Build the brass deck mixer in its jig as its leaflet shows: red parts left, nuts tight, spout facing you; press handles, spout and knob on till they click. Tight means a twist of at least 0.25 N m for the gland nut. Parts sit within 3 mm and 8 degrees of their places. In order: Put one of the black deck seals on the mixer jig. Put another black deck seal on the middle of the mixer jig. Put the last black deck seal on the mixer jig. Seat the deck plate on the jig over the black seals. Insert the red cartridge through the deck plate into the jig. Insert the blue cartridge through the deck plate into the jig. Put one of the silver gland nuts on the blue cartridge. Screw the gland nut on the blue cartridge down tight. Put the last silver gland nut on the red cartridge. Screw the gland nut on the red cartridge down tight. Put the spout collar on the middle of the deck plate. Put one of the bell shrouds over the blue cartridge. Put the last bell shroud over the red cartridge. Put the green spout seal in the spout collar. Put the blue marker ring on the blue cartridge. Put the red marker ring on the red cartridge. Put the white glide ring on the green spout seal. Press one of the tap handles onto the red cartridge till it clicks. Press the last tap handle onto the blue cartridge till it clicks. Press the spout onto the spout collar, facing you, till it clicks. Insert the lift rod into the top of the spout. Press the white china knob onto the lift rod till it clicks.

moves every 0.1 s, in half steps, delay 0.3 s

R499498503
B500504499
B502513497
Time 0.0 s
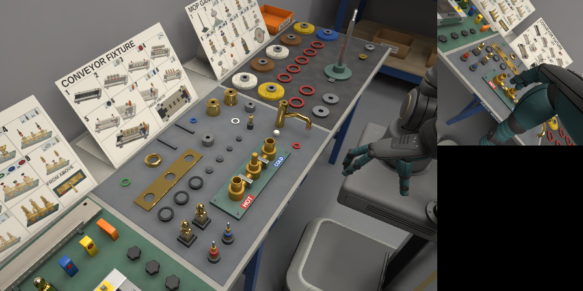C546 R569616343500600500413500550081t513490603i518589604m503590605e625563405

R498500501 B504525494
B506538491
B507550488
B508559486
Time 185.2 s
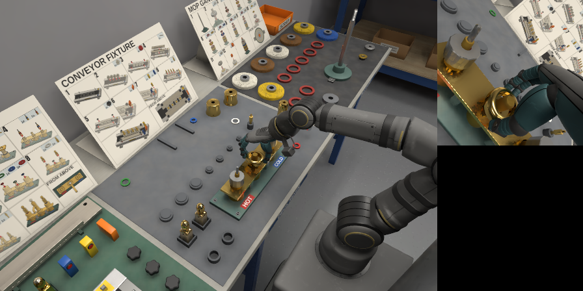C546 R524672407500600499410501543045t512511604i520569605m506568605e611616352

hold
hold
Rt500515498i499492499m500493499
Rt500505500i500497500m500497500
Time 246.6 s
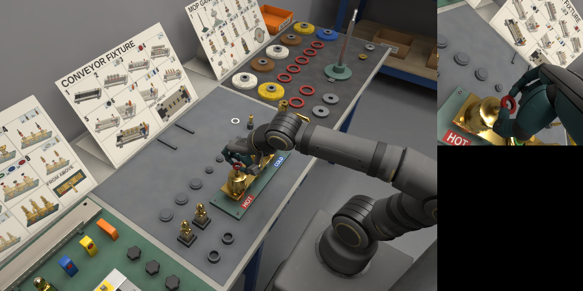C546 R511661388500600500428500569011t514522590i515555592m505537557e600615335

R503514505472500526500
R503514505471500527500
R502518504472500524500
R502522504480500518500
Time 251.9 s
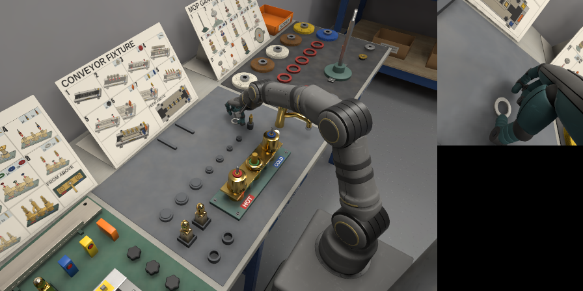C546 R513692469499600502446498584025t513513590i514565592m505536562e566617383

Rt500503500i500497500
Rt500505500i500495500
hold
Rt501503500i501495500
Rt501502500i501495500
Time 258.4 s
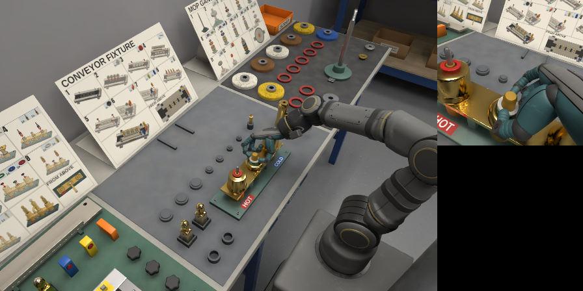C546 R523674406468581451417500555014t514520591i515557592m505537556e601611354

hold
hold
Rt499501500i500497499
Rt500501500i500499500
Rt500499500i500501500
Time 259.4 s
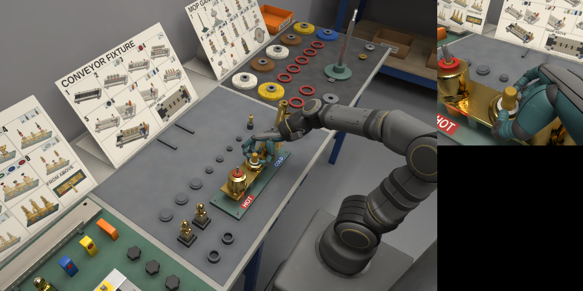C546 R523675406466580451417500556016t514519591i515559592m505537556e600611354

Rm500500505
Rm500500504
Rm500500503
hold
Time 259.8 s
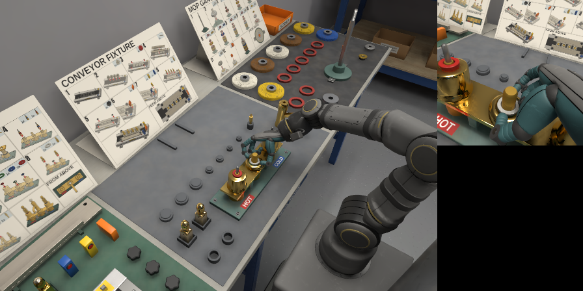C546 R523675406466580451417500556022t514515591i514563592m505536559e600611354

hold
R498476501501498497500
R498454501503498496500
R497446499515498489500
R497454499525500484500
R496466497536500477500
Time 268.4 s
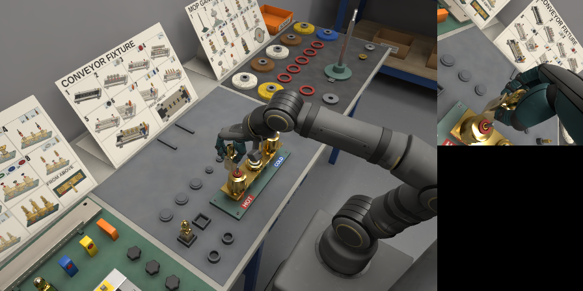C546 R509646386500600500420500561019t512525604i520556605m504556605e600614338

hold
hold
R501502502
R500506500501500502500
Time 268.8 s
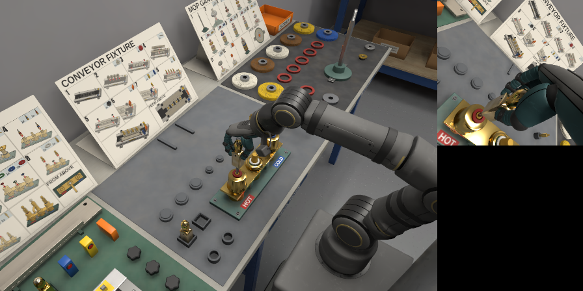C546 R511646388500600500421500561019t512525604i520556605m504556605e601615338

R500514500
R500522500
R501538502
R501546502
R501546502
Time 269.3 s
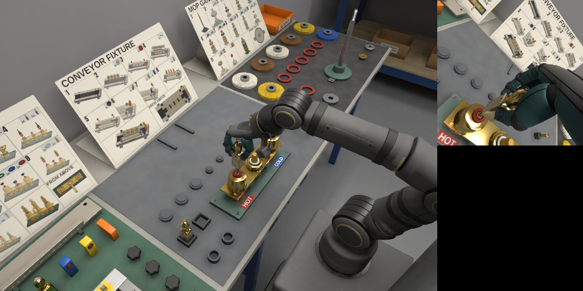C546 R511648388499600500421499561019t512525604i520556605m504556605e601615337

R501538502
R499526503
R499524503
R499524503
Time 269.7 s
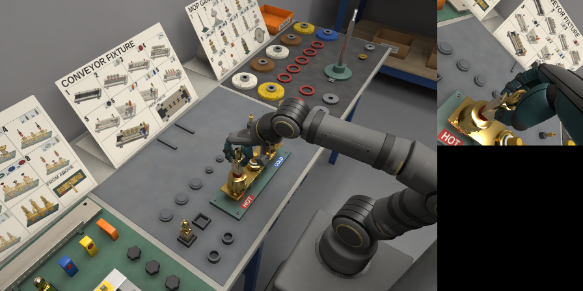C546 R511654388499600500421499561019t512525604i520556605m504556605e602615336

R499520503
R501504502t505532484
R501490502
R501488502
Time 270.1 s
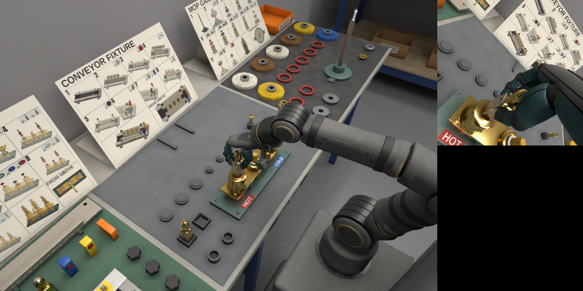C546 R511655388498600501421498561019t512525604i520556605m504556605e602615336

hold
hold
hold
hold
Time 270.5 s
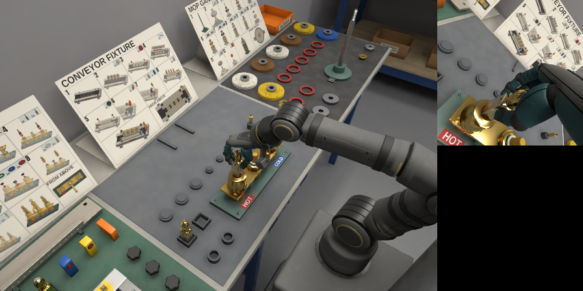C546 R511655388499600500421499561019t512525604i520556605m504556605e602616337

R501498502
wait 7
R501500502t503524491i498488496m501488495
Rt501507498i499496499m500496499
Rt500499500i500501500m500501500
Rt500499500i500501500m499501500
Rt500499500i500502500m499502500
Rt500498500i500502500m499502500
Rt500493500i500506500m500505500
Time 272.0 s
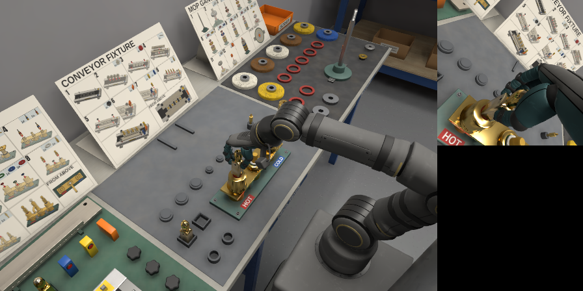C546 R511655388499600500421499561022t512523604i520557605m504557606e602615337

hold
Rt500496500i500503500m501503500
Ri500499500m501500500
hold
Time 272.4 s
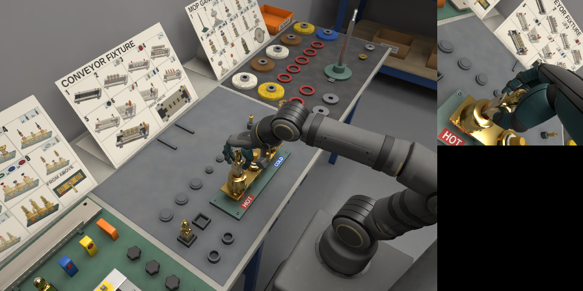C546 R511655388499600500421499561032t512518604i520563605m504562606e602616337

hold
R499470503t500498500i500501500m501501500
R499438503
R498404501
R495392498
R482410484
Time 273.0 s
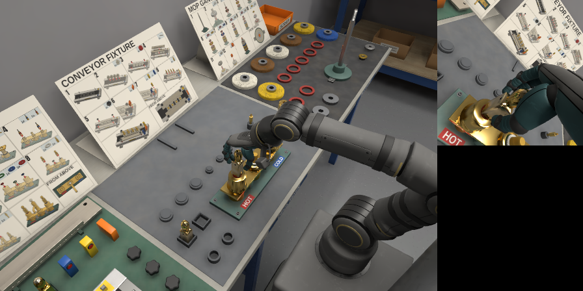C546 R511653388499600500421499561034t512516604i520562605m505563606e602615337

R466444470
R445494448500498500500
R431534433
R423564425
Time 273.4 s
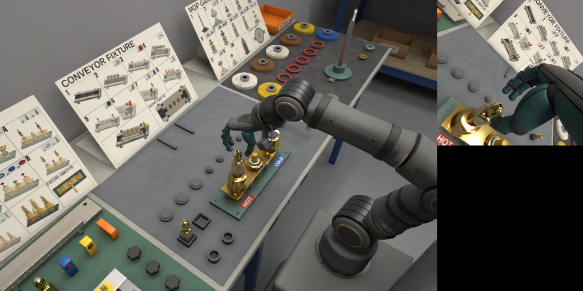C546 R510638387499600500421499561036t512515604i520563605m506563606e599614339

R422578424498498501500
R423586425
R423588425498496501500
R423590425
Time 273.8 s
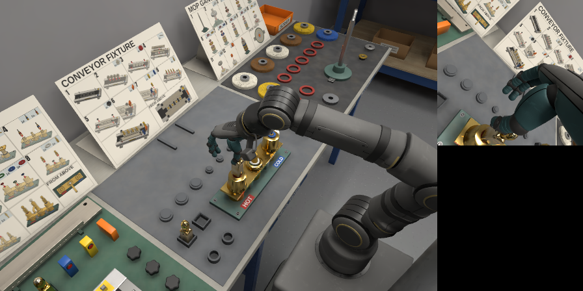C546 R499642377499600501420499560036t512515604i520563605m506563606e595612341

R424588427500496500500
R432580435
R443566445
R463542462
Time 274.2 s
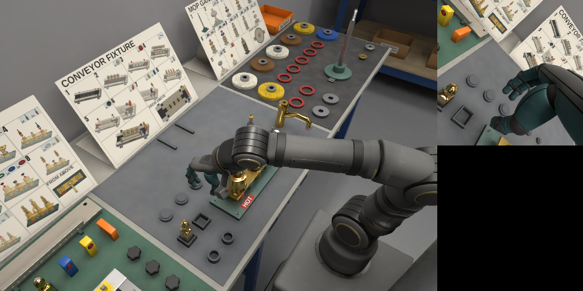C546 R487656365500600500420500559036t512515604i520563605m506563606e587611345

R479522479
hold
hold
hold
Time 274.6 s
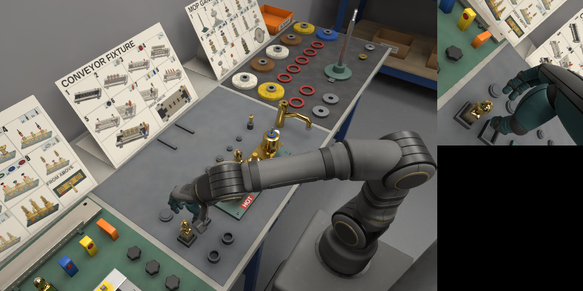C546 R479666357500600501419500559036t512515604i520563605m506563606e579610352

hold
R501516502
R503536501497500499500
R503556501
R503566501
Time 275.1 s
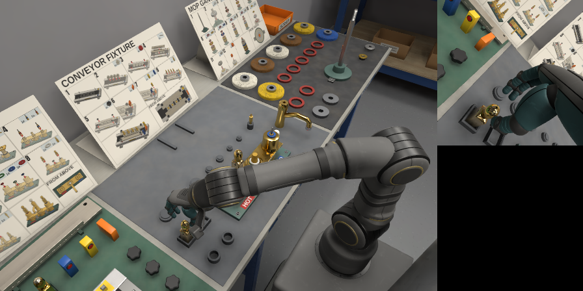C546 R478667356500600500419499559036t512515604i520563605m506563606e579610353

R501568502
R501562502
R501544502
hold
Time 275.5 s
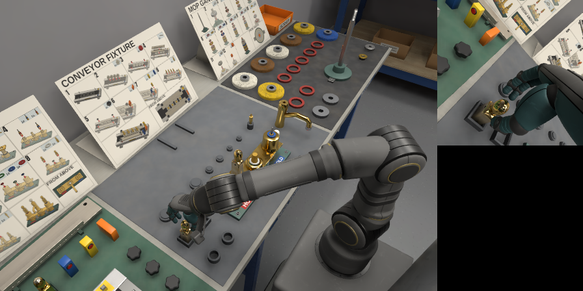C546 R478675356500600499419500559036t512515604i520563605m506563606e577610355

hold
Rt500503500i500497500m500496499
Rt500509500i500491500m500491499
Rt500512500i500488500m500487500
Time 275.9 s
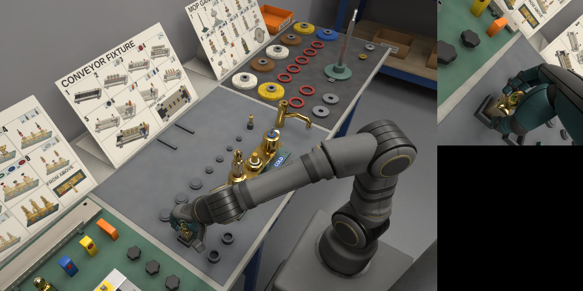C546 R479682356500600499419500559036t512515604i520563605m506563606e575610357

Rt500511500i500489500
Rt501501500i499499500m500500499
Rt502514495i498494497m499495496
Rt503527488i497488494m499489493
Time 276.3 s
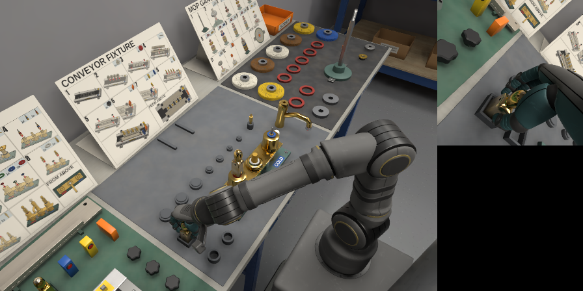C546 R478682356500600499419500559022t512521605i521556606m506556606e575610358

Rt504533485i498484493m499485493
Rt504530486
Rt504531486i498481494m499483493
hold
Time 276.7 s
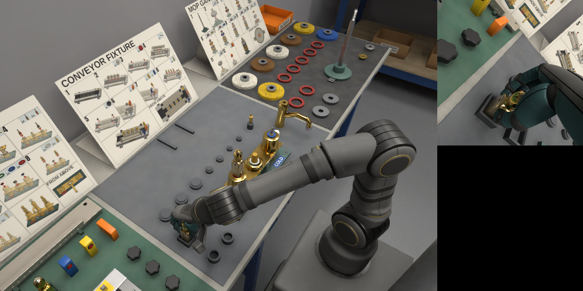C546 R479682356500600499419500559019t513524604i520556605m505556604e575610358

hold
hold
hold
R500468504
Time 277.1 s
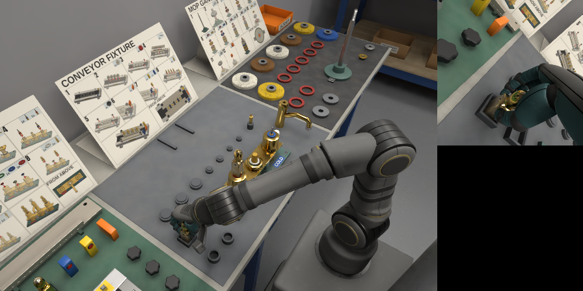C546 R479682356500600499419500559019t513524604i521555605m506555605e575610358

R503434507
R515400524
R532378540
R546370556
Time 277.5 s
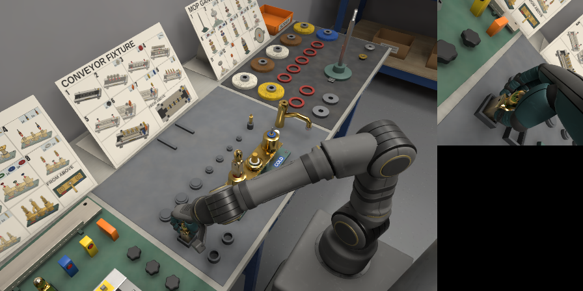C546 R479679357500600499419501559019t513523604i521555605m506555605e576610356

R555366565
R559368570500500500500
R560370571
R561370573
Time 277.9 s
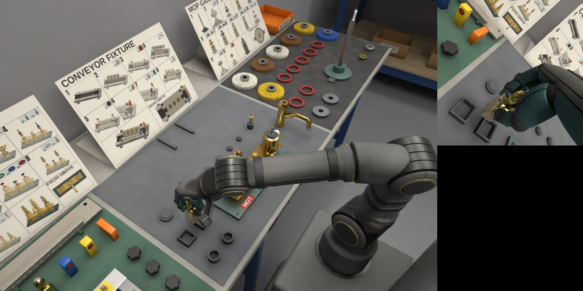C546 R484660363500600499419500559019t513523604i521554606m506555605e585610345

R561374575
R567388581
R572406588502502499500
R582438601
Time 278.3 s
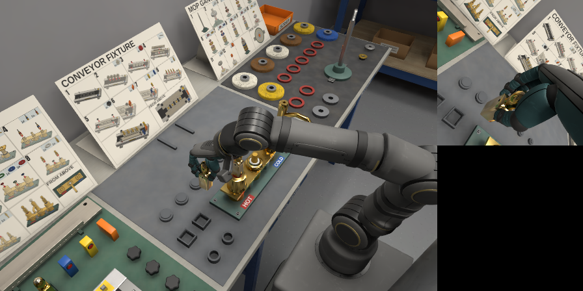C546 R494640374500600499419500559019t513523604i521554605m506555605e591611343

R592468612
R597496618500502500500
R598516620
R596538616
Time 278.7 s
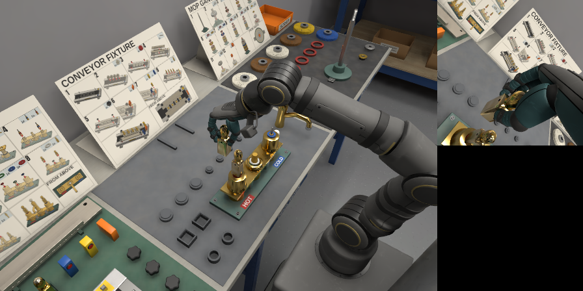C546 R506628388500600500419500559019t513523604i521554606m506555605e593612343

R593554613499502498500
R591566610
R587570605
R578566596502502499500
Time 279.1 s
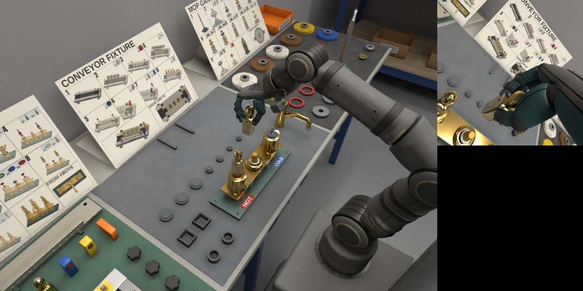C546 R521633406499600499420500560019t513523604i521554606m506555605e597612342

R567558581
R546538556502502499500
hold
hold
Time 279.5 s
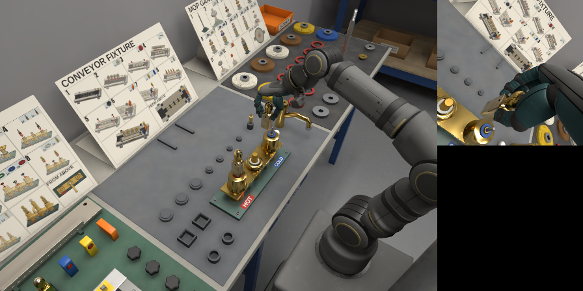C546 R534643421500600499420500560019t513523604i521554605m506555605e598612344

hold
hold
hold
R498502501
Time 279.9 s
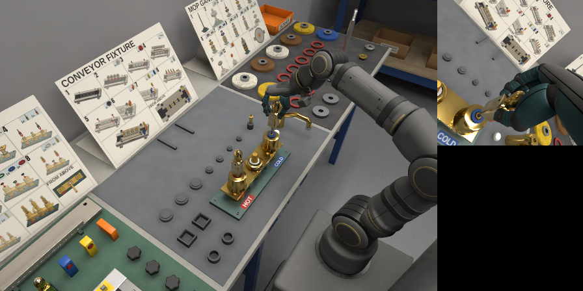C546 R537646425500600500421500561019t513523604i521554605m506555605e598612345

R496508502501500497500
R498516501
R499524503
R501536502
R499546503
R498544501
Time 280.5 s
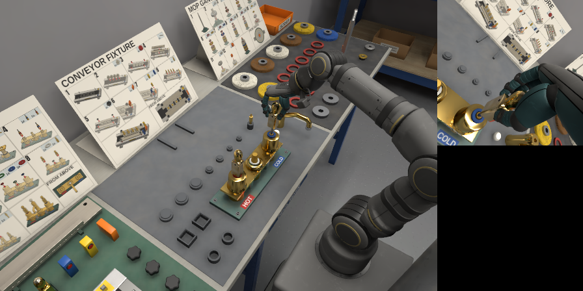C546 R537648425501600500421501561019t513523604i521554605m506555605e598612344

R498536501
R500526500
R500524500
R499524503
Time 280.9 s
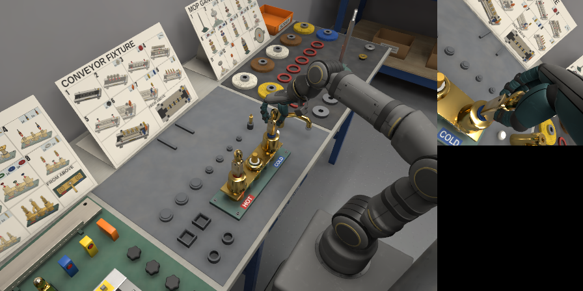C546 R537654425501600500421501561019t512523604i521554605m506555605e598612344

R499520503
R499504503
R501490502
R501488502
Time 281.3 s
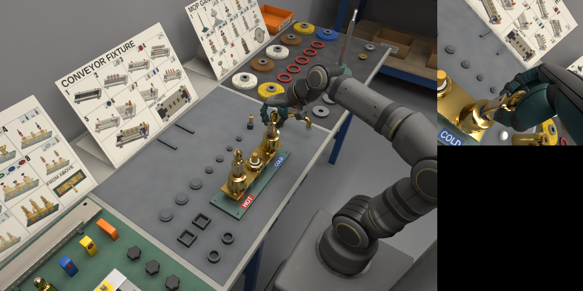C546 R537655425500600501421500561019t512523604i521554605m506555605e599612344

Rt504533485
hold
hold
hold
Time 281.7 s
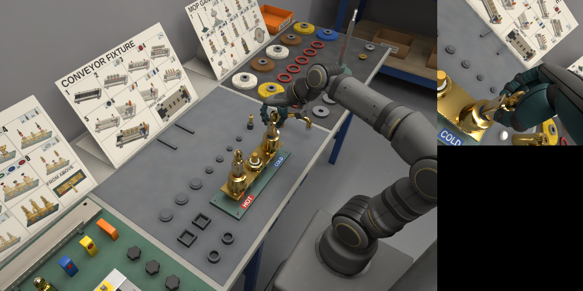C546 R537654425501600500421501561019t512523604i521554605m506555605e598612344

R500498500
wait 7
R501500502t503524491i497488496m499488495
Rt501507498i499496499m500496499
Rt500499500i500501500m500501500
Rt500499500i501501500m500501500
Rt500499500i500502500m500502500
Rt500498500i500502500m500502500
Rt500494500i500506500m500506500
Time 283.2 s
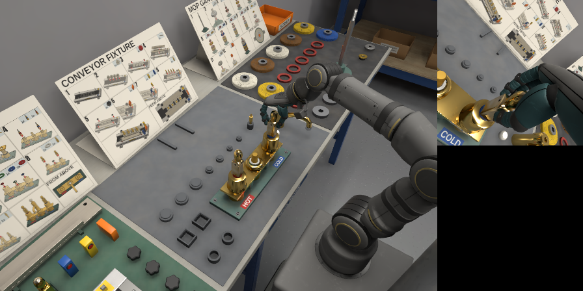C546 R537654425501600500421500561022t512521604i521556606m506556605e599612344

R498500501i499506500m499506500
Rt500497500i499504500m499504500
Rm499501500
hold
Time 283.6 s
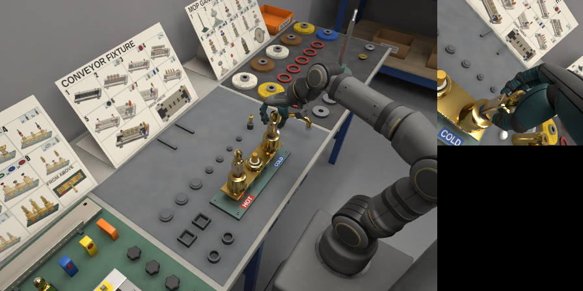C546 R537654425501600500421501561032t512517604i521561606m506562605e599612344

Rm500499500
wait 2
R499468503t500497501i500503500m500503500
R499434503t500495501i500505500m500505500
R500400504t501496500
R502390510
R512414534
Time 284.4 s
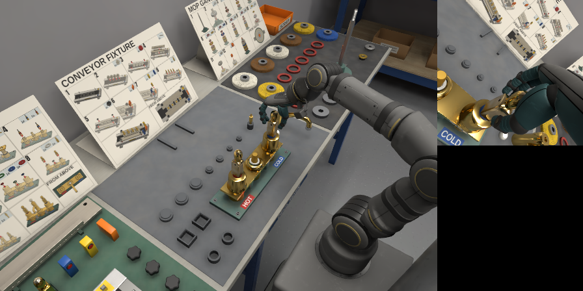C546 R537652425501600500421501561036t512515605i520564606m505563605e598612344

R522452561
R533504589498500501500
R537542604
R541570611
